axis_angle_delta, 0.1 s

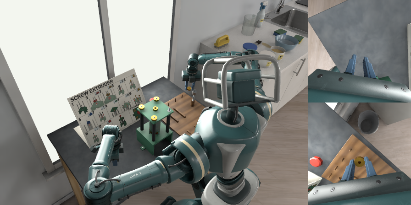R 495 -317 101, 1 -1 -100, -61 -80 0, 29. L 352 340 85, 1 0 -100, 84 -54 1, 22. Base. Camera -268 654 1090, 55 -49 -68, -65 -76 2

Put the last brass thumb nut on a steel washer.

right position: 0.0 0.0 0.7; gripper: 0.0
left position: 0.0 0.0 0.0
base: 0.0 0.0 0.0
